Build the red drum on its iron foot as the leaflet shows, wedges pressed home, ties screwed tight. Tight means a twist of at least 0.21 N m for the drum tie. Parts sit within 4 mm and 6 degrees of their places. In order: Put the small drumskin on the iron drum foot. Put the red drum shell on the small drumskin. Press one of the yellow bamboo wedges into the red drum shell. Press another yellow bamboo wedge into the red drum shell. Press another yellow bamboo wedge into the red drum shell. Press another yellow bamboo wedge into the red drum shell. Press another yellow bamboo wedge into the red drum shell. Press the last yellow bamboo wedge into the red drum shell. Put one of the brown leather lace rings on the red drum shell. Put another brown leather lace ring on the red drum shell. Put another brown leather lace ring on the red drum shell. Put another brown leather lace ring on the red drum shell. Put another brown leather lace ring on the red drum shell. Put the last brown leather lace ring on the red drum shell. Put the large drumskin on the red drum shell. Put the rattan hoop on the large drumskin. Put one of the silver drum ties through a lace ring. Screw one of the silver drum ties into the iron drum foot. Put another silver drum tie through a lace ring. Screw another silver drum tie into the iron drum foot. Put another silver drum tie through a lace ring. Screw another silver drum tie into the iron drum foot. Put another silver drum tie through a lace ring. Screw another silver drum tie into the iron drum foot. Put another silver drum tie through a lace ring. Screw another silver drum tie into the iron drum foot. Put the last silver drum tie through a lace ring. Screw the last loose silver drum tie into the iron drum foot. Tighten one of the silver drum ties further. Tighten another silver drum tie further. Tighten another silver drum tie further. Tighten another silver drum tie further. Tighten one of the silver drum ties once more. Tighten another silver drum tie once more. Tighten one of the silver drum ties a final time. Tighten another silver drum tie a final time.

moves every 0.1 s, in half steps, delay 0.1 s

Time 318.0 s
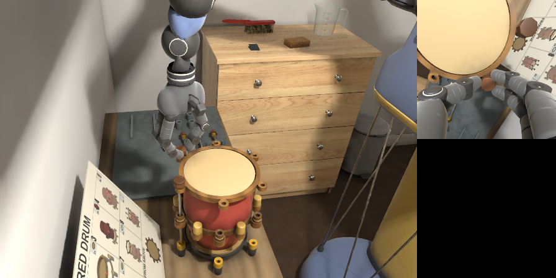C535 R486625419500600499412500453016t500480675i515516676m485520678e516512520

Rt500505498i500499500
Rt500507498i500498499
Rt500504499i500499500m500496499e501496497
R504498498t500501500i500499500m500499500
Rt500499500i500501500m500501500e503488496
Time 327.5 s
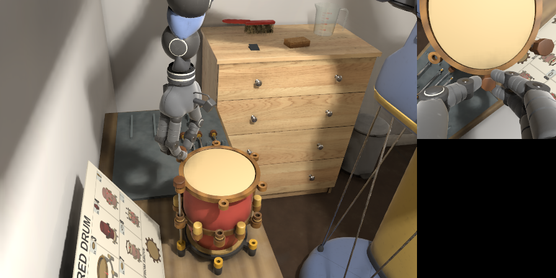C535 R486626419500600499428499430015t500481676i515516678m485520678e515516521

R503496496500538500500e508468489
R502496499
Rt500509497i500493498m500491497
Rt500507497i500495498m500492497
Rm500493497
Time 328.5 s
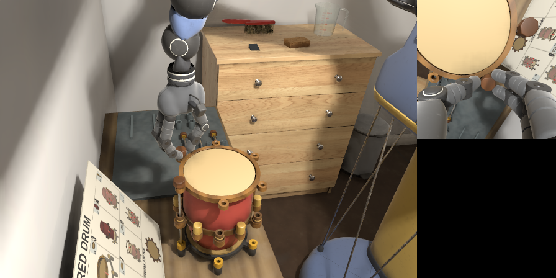C535 R486625419500600499415500448021t500478676i515519678m485523678e517509520

Rt500495500i500508500m500505500
Rt500496500i500509500m500503500
Ri500505500
hold
Rt500499500
R504498498500482500500i500499500e505480493
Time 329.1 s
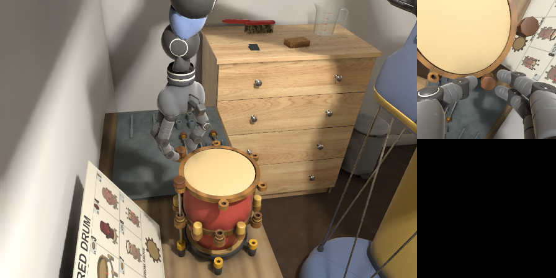C535 R486625419500600499415500448032t500473676i515527678m485527678e517509520

R502498499500458500500
R503496501501434502500
R501498502501414502500e507478492
R500498500500408500500
R500496500500410500500
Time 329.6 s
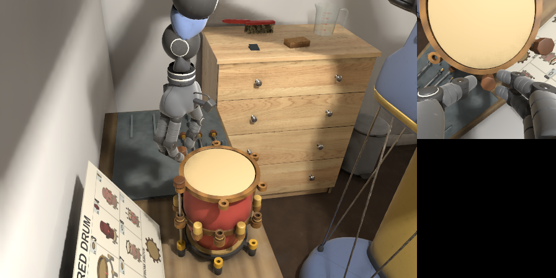C535 R486626419500600499455499411032t500472676i515526678m485527678e519502518

R500496500500412500500
R500498500500408500500
R499496498500404500500
R499496498500402500500e511472483
R499498498500400500500
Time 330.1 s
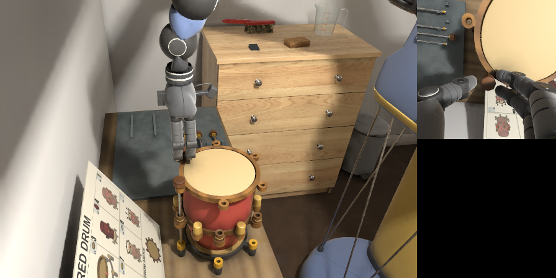C535 R485625419501600498539498408032t500472676i515526678m485527678e522495515

R500496496500398500500e514468475
R500496496498398501500
R500496496499396503500e515468472
R501498497501396502500
R502496495500398500500e518466466
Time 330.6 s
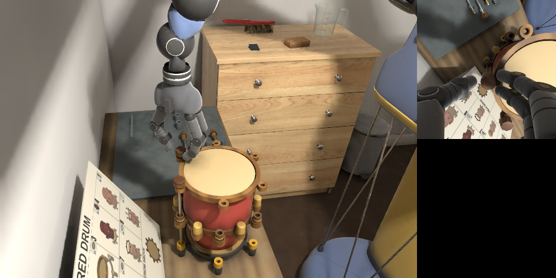C535 R484626419501600499598498479032t500472676i515526678m485527678e526485508

R502498495500398500500
R502496495498396501500e522468464
R503498496498394501500
R504496495500394500500
R504496495501394502500e525468456
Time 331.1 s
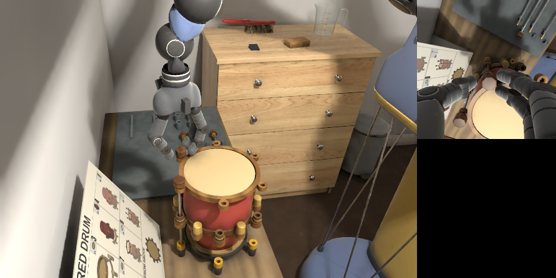C535 R484626418502600499572499569032t500472676i515526678m485527678e533475498

R504496495498394501500
R507498496498392501500e527470457
R506498499500394500500e522480464
R506496499500398500500e510492479
R504496500500402500500e500502496
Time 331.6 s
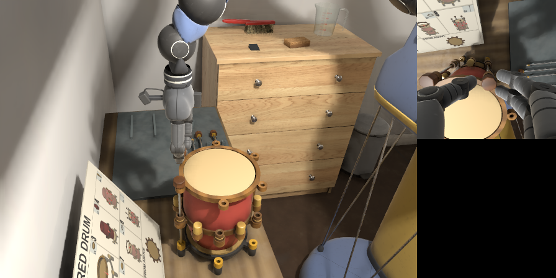C535 R485625417501600500481500598032t500472676i515526678m485527678e539467489

R504498500498402501500e496506500
R506498499498402501500e496506502
R506496499501402502500e496506500
R506498499501404502500e496506500
R504498500500418500500e496506500
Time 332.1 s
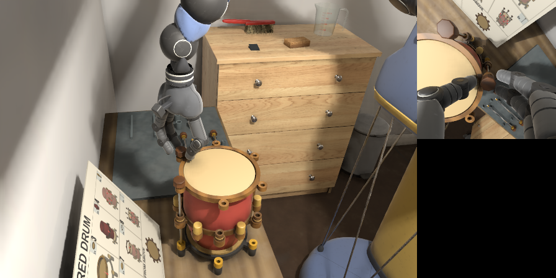C535 R486625417500600500411500545032t500472676i515526678m485527678e540467489

R503498501500438500500e494508501
R503498501500466500500
R504498498500488500500
hold
hold
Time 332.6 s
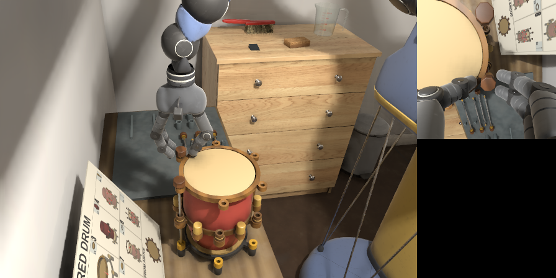C535 R486625418500600499400500508032t500472676i515526678m485527678e540467490

R502496499t500503500i500497500m500496500
Rt500511500i500489500m500489500e489512505
Rt500503499i500498499m500497499e486516512
Rt500501500i500499500m500497499
Rt500501500i500499500m500498499
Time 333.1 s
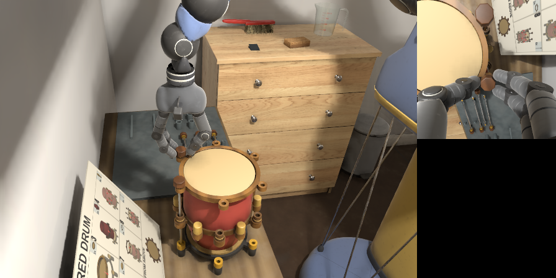C535 R486625418500600499400500508021t500478676i515521677m485522678e538468491

Rt500505499i500496500m500495499
Rt500508498i500493499m500493499
R504498498t500505499i500496499m500494499
R504498498500502500500t500505498m500493498
R503498496500520500500t500506498i500498499m500493498e476530523
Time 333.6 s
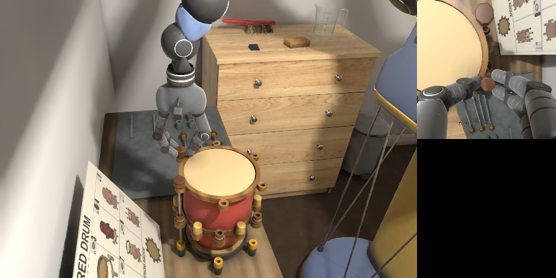C535 R486625418500600499400500508017t500479676i515518677m485521678e538468491

R503498496500544500500t500507497i500497498m500492497e464544539
R501498497500572500500t500508498i500496499m500490497
R500498496500596500500t500509497i500495498m500489496
R500498496500606500500t500510496m500489496
R500498496500608500500i500495498
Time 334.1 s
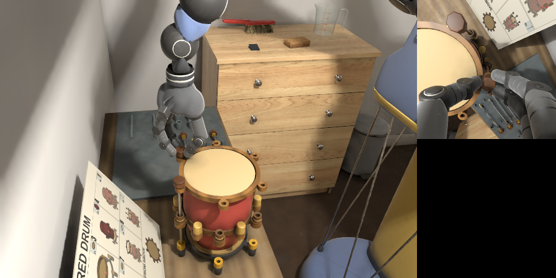C535 R485625418500600499423501563016t500481676i515517677m485521678e531478502

R500498496502608499500
R501498497500606500500m500488496
R501498497500604500500e477544521
R499498498500602500500
R501498497500602500500
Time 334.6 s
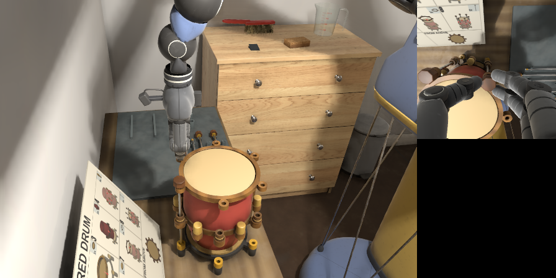C535 R484626418501600500510500599016t500481676i515517677m485521678e525489509

R502498499500602500500
R502498499500602500500e482540518
R502498499500604500500
R502498499500604500500
R504498498500602500500e485542519
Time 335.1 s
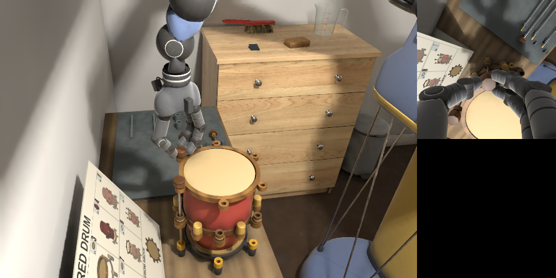C535 R484626419501600499588499548016t500481676i515517677m485521678e520499515

R504498498500602500500
R504498498500600500500
R504496498500598500500e489536514
R504498498500598500500
R504498498500598500500e490534512
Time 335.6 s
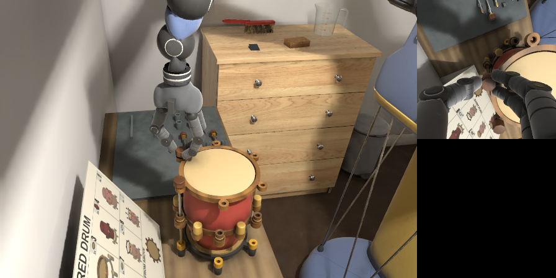C535 R484626420501600499591498458016t500481676i515517677m485521678e517508520

R505498497500600500500
R505496497500598500500
R504496495500598500500e494526505
R504498495500598500500
R504496495500598500500
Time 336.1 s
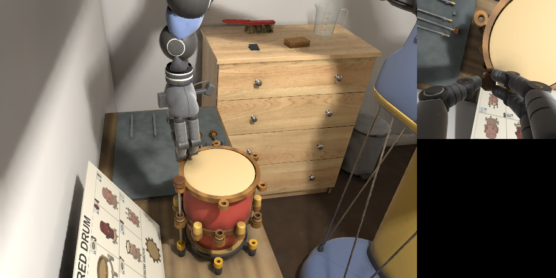C535 R485626420501600498522498402016t500480676i515517677m485520678e515516522

R503496496500598500500
R503496496500596500500e495526503
R504496495500592500500e498508496
R503498496500588500500e503486492
R503498496500574500500e506468486
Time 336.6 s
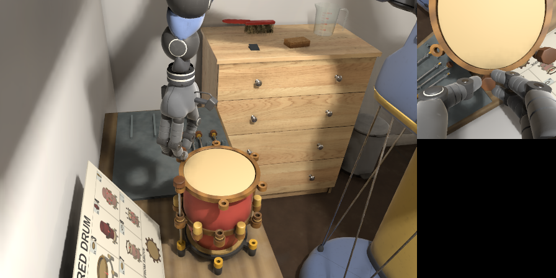C535 R486626419501600498438499421016t500480676i515517677m485520678e515519522

R503496496501560502500e509460486
R503496496500536500500e506472490
hold
Rt500507498i500497500
Rt500506499i500499500m500491497
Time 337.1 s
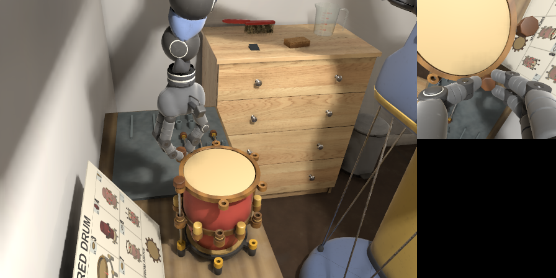C535 R486626419500600499414500449016t500480676i515517677m485520678e516512520

Rt500505499m500493498
Rt500502499m500497499e501496497
Rt500500499i500500499m500501500e504488494
Rt500498500i500502500m500502500
R502496499t500497500i500504500m500503500
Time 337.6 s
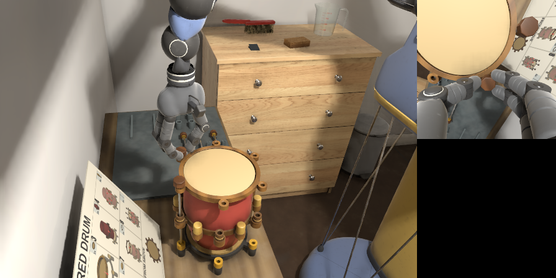C535 R486626419501600499414500449018t500479676i515517677m485522678e517510520

Rt500496500i500505500m500504500
hold
Ri500503500
Rt500498500i500503501
Ri500503501
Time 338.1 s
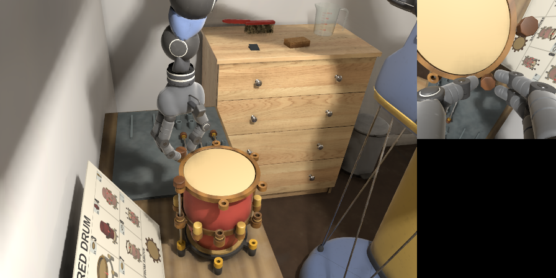C535 R486626419500600499414500449029t500474676i515524678m485526678e517510520

R502496499
R497478504501494502500t500499500e506476499
R488462511501486502500i500501500e512460501
R465476529500468500500e509472513
R441508551500446500500e503496523
R425526561498434501500e500504527
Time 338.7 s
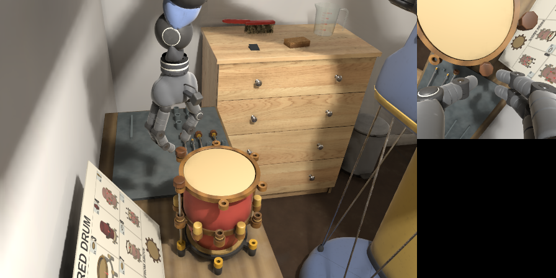C535 R478623425500600499429499430030t500473676i515526678m485526678e519504523

R424528562498432501500e498508523
R425526561500432500500e496520522
R427526560501432502500e495522516
R438530559499432503500e497514511
R451530554499432503500e499504507
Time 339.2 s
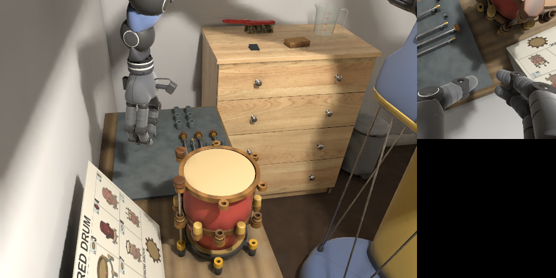C535 R458631442501600497485497401030t500473676i515526678m485526678e518506528

R475538547499432503500
R498544539501432502500e496522518
R527550531501432502500e491546536
R552556523500434500500
R571560515500436500500
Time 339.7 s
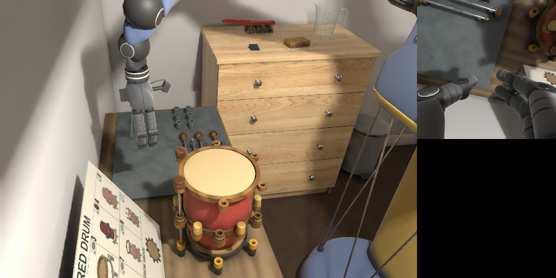C535 R460645453502600497546497411030t500473676i515526678m485526678e518512536

R583560509500438500500e496540536
R590562505500440500500e495548539
R590562508500442500500e497534524
R587560507499442498500e497520508
R587560507499442498500e496522506
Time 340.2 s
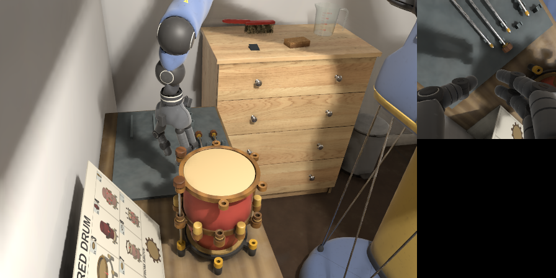C535 R482662455503600498587497450030t500473676i515526678m485526678e517518542

R582562507499446498500e494550514
R570560505500454500500e493560517
R545556504500472500500
R518542500500490500500
R505522497
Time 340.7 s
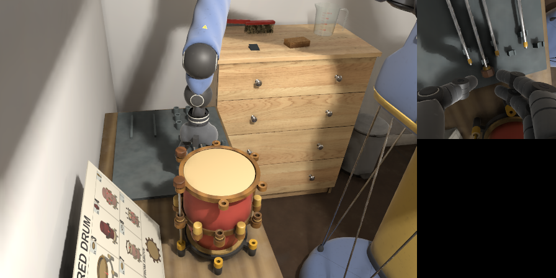C535 R497677456503600499598497482030t500473676i515526678m485526678e516529544

R504506498
R502498499500500500500
hold
R502498499
R502508499
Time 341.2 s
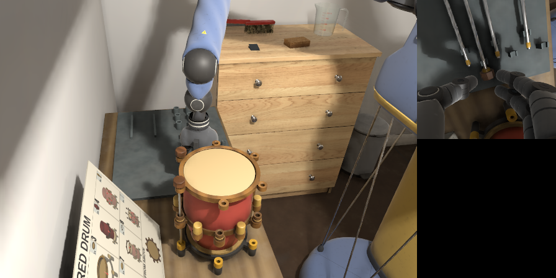C535 R497679456503600499598497482030t500473676i515526678m485526678e516530544

R502520499
R502526499
R502524499500500500500
R504516500
R502504499
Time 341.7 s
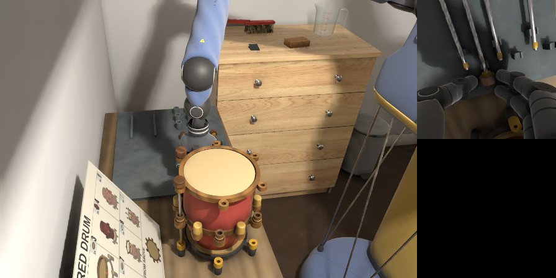C535 R497685457504600499598496482030t500473676i515526678m485526678e515535543

hold
hold
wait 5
R502496499t500504500i500495500m500494499
hold
hold
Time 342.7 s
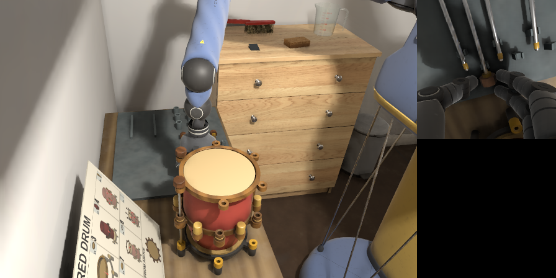C535 R497685457504600499598496482025t500476676i515524678m485522678e515534543

Rt500499500i500499500m500500499
Rt500502499i500497498m500499499
Rt500504498i500495498m500497499
hold
Rt500504499i500495499
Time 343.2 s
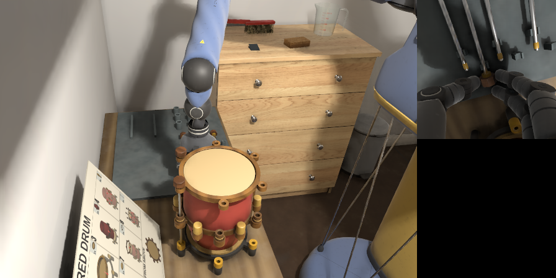C535 R497685457504600499598496482020t500479675i515523678m485519677e515534543

Rt500501500i500496499m500500501
Rt500499501i500497500m500502501
hold
Ri500496499m500501500
Rt500501500m500499500
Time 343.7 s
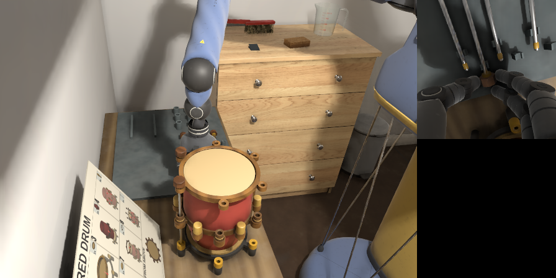C535 R497685457504600499598496482021t500478676i515523678m485520677e515534543

Rm500499500
hold
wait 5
R501492497
R501482497503500501500
R500466500504500500500e500478487
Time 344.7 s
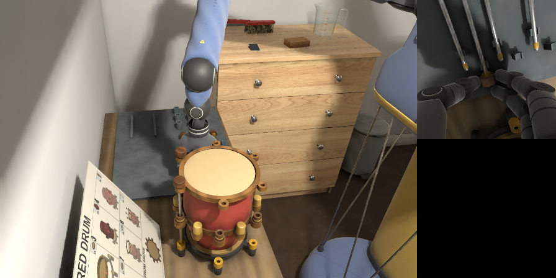C535 R497684456504600499598496482020t500478676i515523678m485519677e515533543

R501448502507500501500t500501500m500499500e502460481
R501432506510500502500t500503499i500496499m500498499
R502420513513500503500t500503499m500498499
R498416521514500502500t500499501i500500501m500502501
R498418530516500501500t500499501i500501501m500501501
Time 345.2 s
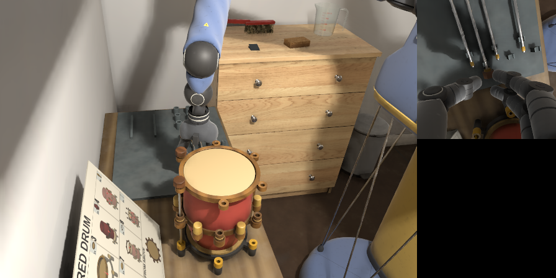C535 R496668459502600507598499482014t500481675i515519677m485518677e517520540

R495422539517500503500t500498501m500502501e512440494
R494426546515500503500e515442499
R493432548514500502500
R494440550513500500500
R494452546512500501500
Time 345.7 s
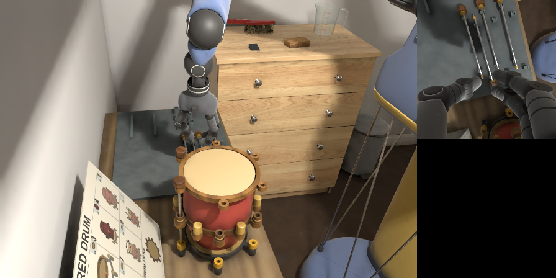C535 R494649471500598519598504482018t500479676i515520678m485519678e521505543

R496466536510500502500
R498480521
R501490506
R503496501
hold
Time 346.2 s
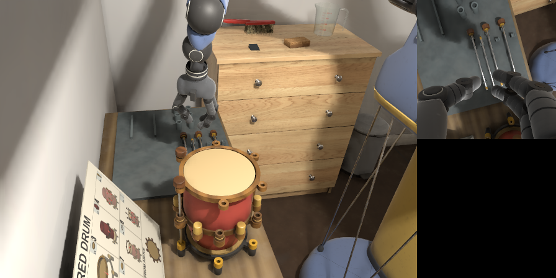C535 R493643478499597524598505482018t500479676i515520678m485519678e523501545

hold
hold
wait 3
R507518483496500500500t500493500i500506500m500507500
R510540468490500498500e487534497
R510562454485500497500e483552497
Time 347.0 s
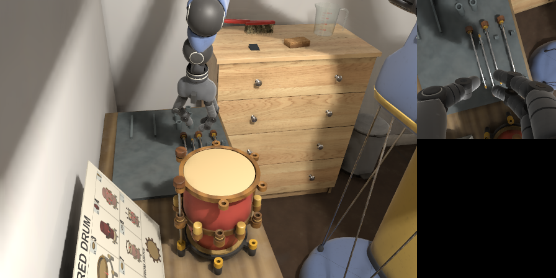C535 R494647475500598521598504482027t500474676i515523678m485524678e521505544

R510574445480500497500e482564505
R513582442479500498500i500501500
R513580442477500498500
R512578449479500499500
R510572459483500497500e489564505
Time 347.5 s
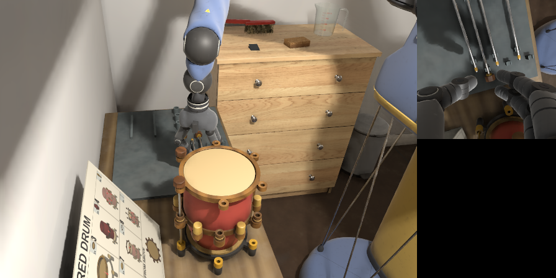C535 R496669460503600504598498482031t500472676i515526678m485526678e517522544

R507558474488500499500
R505540488
R503520496
hold
hold
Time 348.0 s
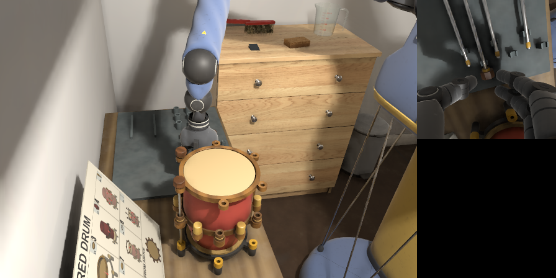C535 R497679456503600499598497482031t500472676i515526678m485526678e516530544

hold
R502510499
R503522501500502500500
R503526501
R502522499
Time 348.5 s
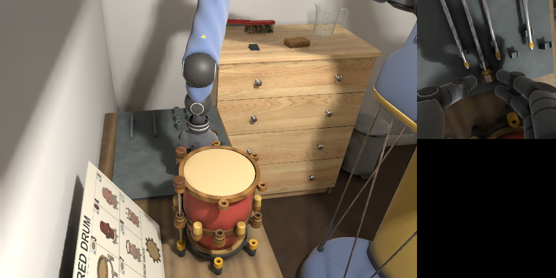C535 R497683457503600499598496481031t500472676i515526678m485526678e515533543

R502514499
hold
hold
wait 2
Rt500503500i500496500m500496500
Rt500504500
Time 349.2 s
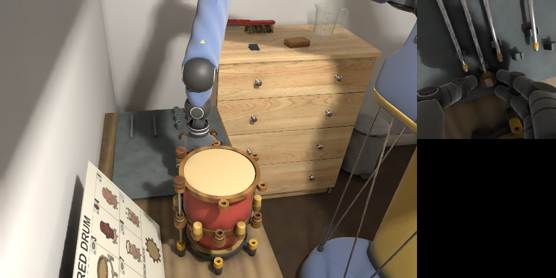C535 R497685457503600499598497481031t500472676i515526678m485526678e515534543

Ri500495500m500496500
Rt500504500i500501500m500496500
Rt500501500i500499500m500500501
Rt500501500i500497499m500499500
Rt500503499i500494499m500497499
Rt500501499i500496499m500499499
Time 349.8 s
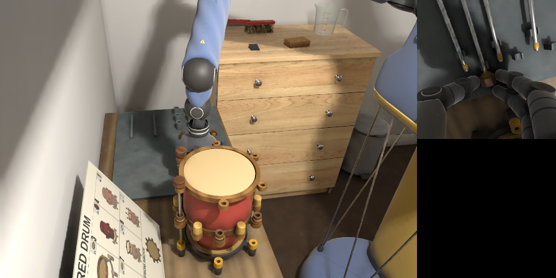C535 R497685457503600499598497481023t500477676i515523678m485522678e515534543

Rt500502499i500496499m500498499
Rt500501500
hold
hold
Ri500496499
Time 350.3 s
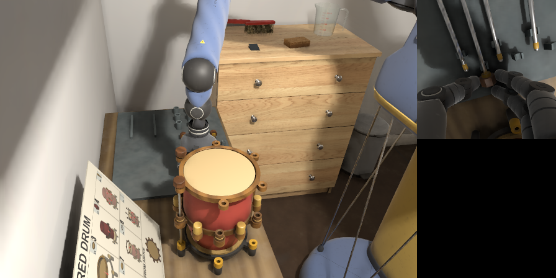C535 R497685457503600499598497481021t500478676i515523678m485519677e515534543

Rt500502500
hold
Ri500495499m500499500
Rt500502499
hold
Rm500499500
hold
